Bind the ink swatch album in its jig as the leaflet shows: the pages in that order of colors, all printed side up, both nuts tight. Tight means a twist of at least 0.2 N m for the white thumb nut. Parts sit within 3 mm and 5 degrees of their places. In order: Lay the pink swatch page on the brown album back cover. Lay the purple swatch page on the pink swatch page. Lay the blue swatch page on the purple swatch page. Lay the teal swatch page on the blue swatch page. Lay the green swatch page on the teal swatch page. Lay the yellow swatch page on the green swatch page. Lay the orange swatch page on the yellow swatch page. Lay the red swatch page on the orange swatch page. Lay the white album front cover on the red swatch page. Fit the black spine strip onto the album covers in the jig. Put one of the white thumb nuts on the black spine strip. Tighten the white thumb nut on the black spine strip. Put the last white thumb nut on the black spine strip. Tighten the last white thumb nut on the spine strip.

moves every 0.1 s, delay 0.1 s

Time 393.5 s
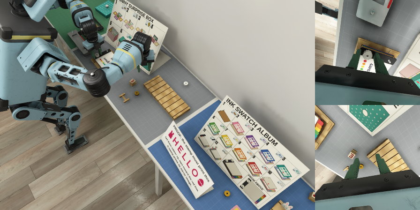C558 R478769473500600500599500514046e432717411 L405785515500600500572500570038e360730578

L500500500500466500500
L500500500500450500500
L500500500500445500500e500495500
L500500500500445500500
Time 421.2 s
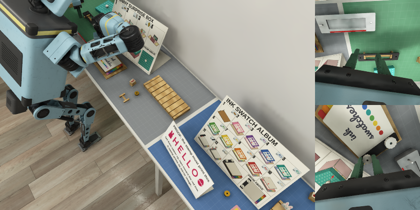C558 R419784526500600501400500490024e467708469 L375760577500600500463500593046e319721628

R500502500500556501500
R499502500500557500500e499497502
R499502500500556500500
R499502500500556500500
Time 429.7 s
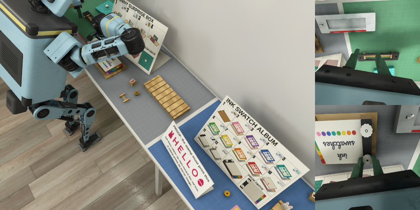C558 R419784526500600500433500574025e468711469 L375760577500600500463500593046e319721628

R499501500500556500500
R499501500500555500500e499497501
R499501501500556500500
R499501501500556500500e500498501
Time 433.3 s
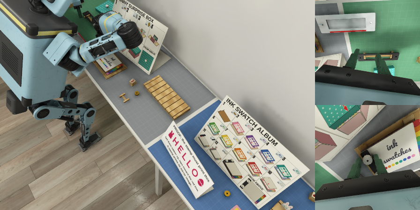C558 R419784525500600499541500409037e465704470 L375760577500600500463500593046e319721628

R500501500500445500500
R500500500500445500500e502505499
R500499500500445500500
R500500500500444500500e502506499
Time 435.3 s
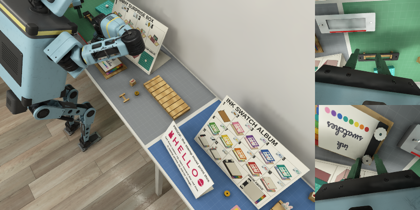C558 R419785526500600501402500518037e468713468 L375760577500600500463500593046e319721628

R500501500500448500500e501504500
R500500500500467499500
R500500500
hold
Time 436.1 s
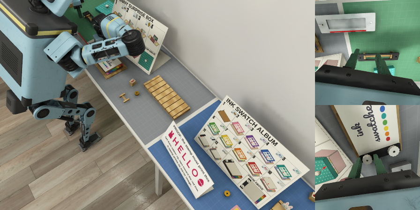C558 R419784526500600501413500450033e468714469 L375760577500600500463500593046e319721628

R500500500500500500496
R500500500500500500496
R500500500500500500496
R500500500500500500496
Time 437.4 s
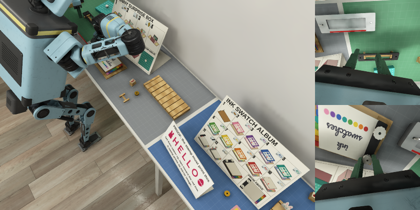C558 R419784526500600500408500540025e468712469 L375760577500600500463500593046e319721628

R499500500500555500500e500498500
R499500500500555500500
R499500500500556500500e499497502
R499500501500555500500
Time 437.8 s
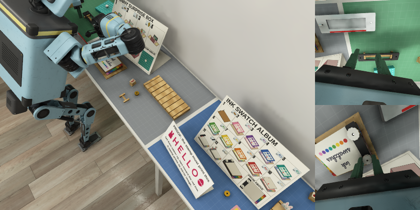C558 R419784526501600500468500595025e468711469 L375760577500600500463500593046e319722628

R499500501501555500500e499497501
R499500501501555500500
R499500501501556500500e499498500
R499500502501556500500
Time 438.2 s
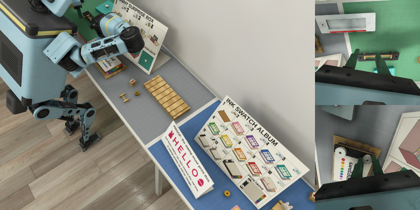C558 R419784525501600499547500588025e467709469 L375760577500600500463500593046e319721628

R499500502501555500500e499497501
R499500502501555500500
R499500502501556500500e499497501
R500500502501556500500
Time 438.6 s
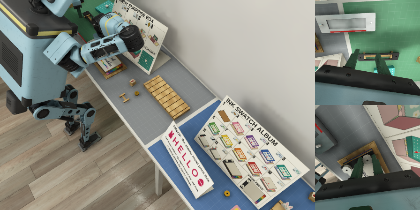C558 R419784525500600499597500526025e467707470 L375760577500600500463500593046e319721628

R500501502501556500500e499497501
R500500502500555500500
R500500502500555500500e499496501
R500500502501556500500
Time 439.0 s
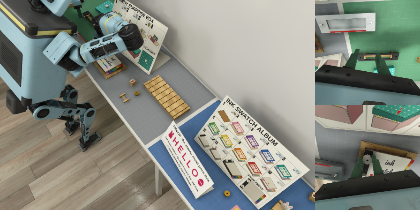C558 R419785525500600499584500446025e466706470 L375760577500600500463500593046e319721628

R500501502501556499500e499496500
R500501501500555499500
R501501501500555500500e499496500
R501501501500556500500
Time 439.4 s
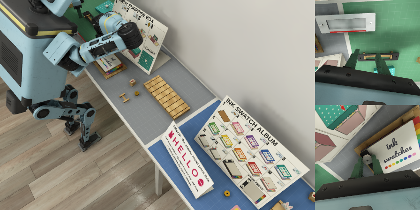C558 R419785525500600500518500402025e465704470 L375760577500600500463500593046e319721628

R501501501500552500500e498496501
R501501501500533500500
hold
R500501500500502500500
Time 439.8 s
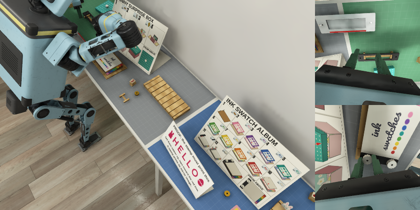C558 R419785526499600500451500413025e465702470 L375760577500600500463500593046e319721628

hold
hold
R500501500500499500514
R500501500500499500513
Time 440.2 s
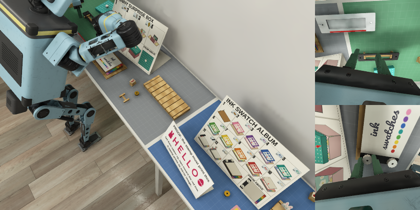C558 R419785526500600500449500414025e465702470 L375760577500600500463500593046e319721628

hold
hold
R500499500500496500500
R500499500500477500500
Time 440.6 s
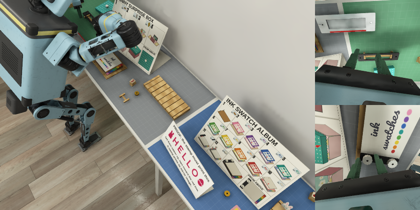C558 R419785526499600500450500413038e465702470 L375760577500600500463500593046e319721628

R500500500500457500500e502505500
R500500500500447500500
R500500500500445500500e503507500
R500500500500444500500
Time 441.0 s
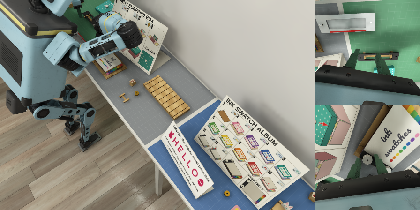C558 R419785526499600500500500400038e465703470 L375760577500600500463500593046e319721628

R500500500500444500500e502506499
R500501500500445500500
R500500500500445500500
R501499501501444500500e502504498
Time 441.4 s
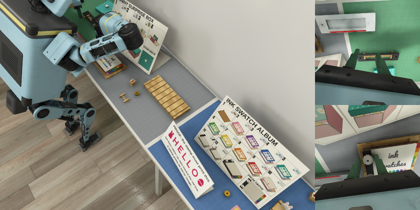C558 R419785526500600499574500432038e466706470 L375760577500600500463500593046e319721628

R501500500500445500500
R500501500500445500500e502506499
R500501500500444500500
R500500499500444500500e502506499
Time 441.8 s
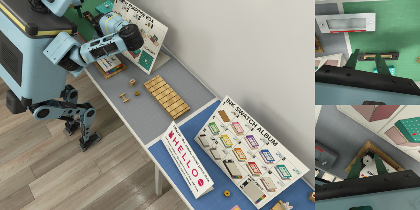C558 R419785526500600500600500508038e466707470 L375760577500600500463500593046e319721628

R500499500500445500500
R500500500500444500500e501505500
R500501500500445500500
R500500500500444500500e501505499
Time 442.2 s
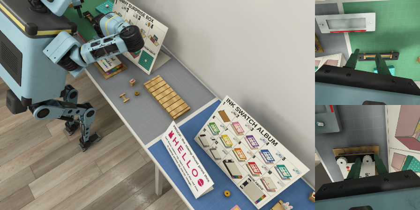C558 R419785526501600500562500578038e467709470 L375760577500600500463500593046e319721628

R500499500500444500500
R500500500500445500500e501504499
R500500500500444500500
R500500500500444500500e501505499
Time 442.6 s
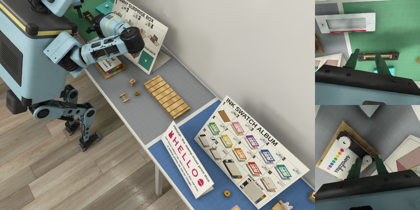C558 R419785526501600500485500599038e468710469 L375760577500600500463500593046e319721628

R500500500500445500500
R500500500500445500500e501504500
R500500500500445500500
R500501500500445500500e501505500
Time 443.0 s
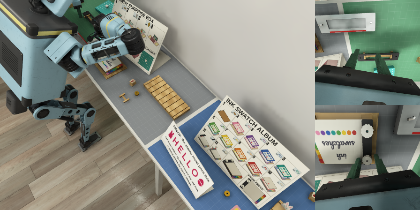C558 R419785526500600501417500556038e468712469 L375760577500600500463500593046e319721628

R500502500500444500500
R500499501500444500500e501504500
R500499500500448499500
R500500500500467499500
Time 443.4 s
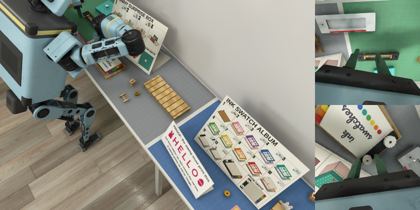C558 R419785526499600501403499478038e468714468 L375760577500600500463500593046e319721628

R500500500500488500500
hold
hold
R500500500500500500496
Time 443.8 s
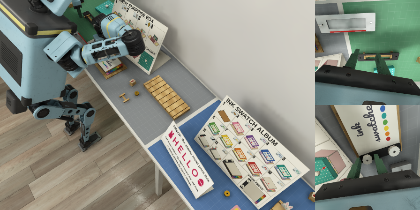C558 R419785526500600500413500450038e468713469 L375760577500600500463500593046e319721628

hold
hold
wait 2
R500500500500500500496
hold
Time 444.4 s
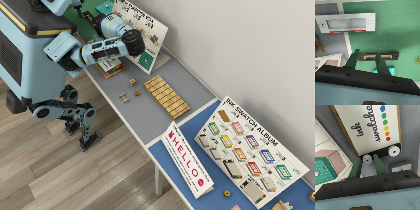C558 R419785526500600500413500450029e468713469 L375760577500600500463500593046e319721628

R500500500500500500496
hold
R500500500500500500496
hold
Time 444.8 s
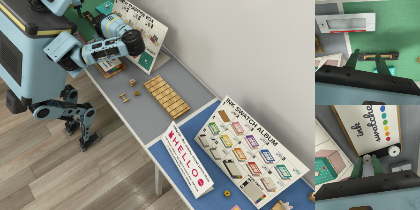C558 R419785526500600500413500450025e468713469 L375760577500600500463500593046e319721628

R500500500500500500496
R500500500500504500500
R500500500500523500500e500501500
R500500500500543500500
R500500500500553500500e499498501
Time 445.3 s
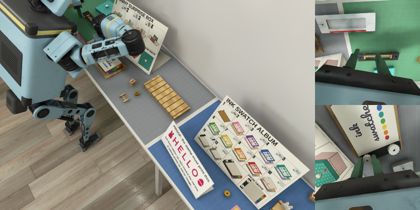C558 R419785526500600501407500463025e468714469 L375760577500600500463500593046e319721628

R500500500500556500500
R500500500500556500500e499498501
R499501500500555500500
R499501500500556500500e500498501
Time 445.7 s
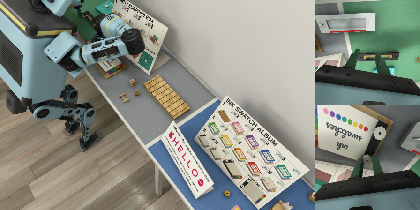C558 R419785526500600501409500540025e468712469 L375760577500600500463500593046e319721628

R499501500500556500500
R499501500500556500500e500498501
R499501500500555500500
R499501500500556501500e499498501
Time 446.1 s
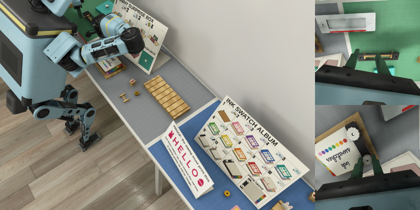C558 R419785526501600500468500595025e468711469 L375760577500600500463500593046e319721628

R498501501500555501500
R498501501500556500500e500498501
R498501501500556500500
R499501501501555500500e499498500
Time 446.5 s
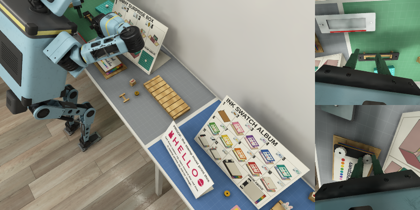C558 R419785525501600499547500588025e467709470 L375760577500600500463500593046e319721628

R499501501501555500500
R499501501501556500500e499498501
R499501502500556500500
R499501502500555500500e500497501
